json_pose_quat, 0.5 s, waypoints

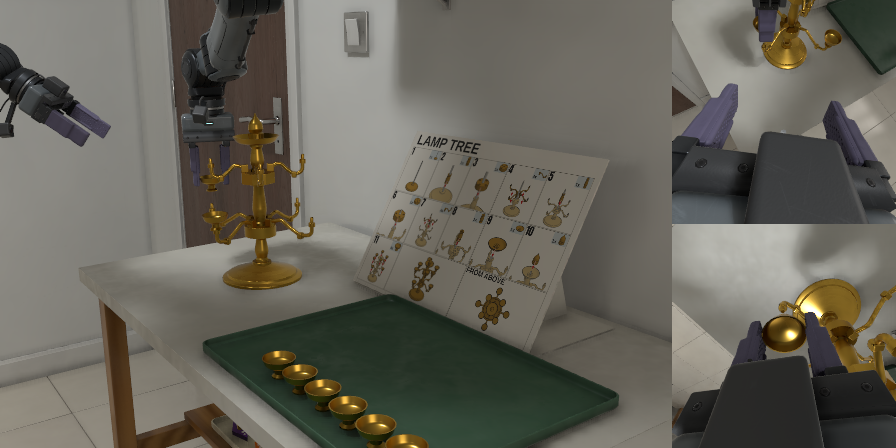R 419 56 179, 0 0 -100, 56 -83 0, 44. L 309 238 275, 24 -77 -59, -95 -30 0, 94. Base. Camera -828 -702 450, 90 36 -25, 37 -93 -2
{"right": {"position": [0.419, 0.056, 0.179], "rotation": [0.002, -0.956, -0.294, -0.003], "gripper": 0.044}, "left": {"position": [0.309, 0.238, 0.275], "rotation": [0.268, 0.717, -0.528, 0.367], "gripper": 0.094}, "base": [0.000, 0.000, 0.000]}

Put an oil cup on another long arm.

{"right": {"position": [0.417, 0.058, 0.170], "gripper": 0.034}}
